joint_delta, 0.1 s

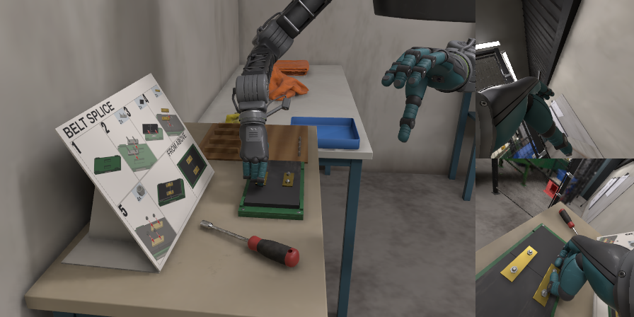R joints 36 29 -63 86 50 -51 -7, 509 -55 21, -6 -6 -100, 58 81 -8, 5, tips 17 32 107, 18 62 108, 6 44 74, -10 40 66. L joints -10 45 -14 130 -44 -52 78, 538 325 299, 79 22 -57, -55 -15 -82, 96, tips 15 12 123, 21 -106 124, 4 -106 125, -13 -107 122. Torso joints 551. Base. Camera 1045 698 479, -49 -78 -39, -84 54 -2

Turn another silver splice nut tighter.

R501500499502499499499498t500503500i500497500m500500500r500500500 Lt500500500i500500500m500500500 B500500500
